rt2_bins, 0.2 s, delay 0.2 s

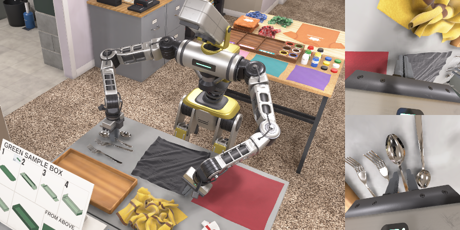R 420 -288 841, 0 0 -100, -100 -5 0, 22. L 536 169 841, -1 -42 -91, -1 -91 42, 2. Base. Camera 1433 566 1952, -71 -38 -59, -50 86 5

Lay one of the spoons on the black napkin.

0 128 128 128 128 128 128 204 128 128 128 128 128 128 255 128 128 128
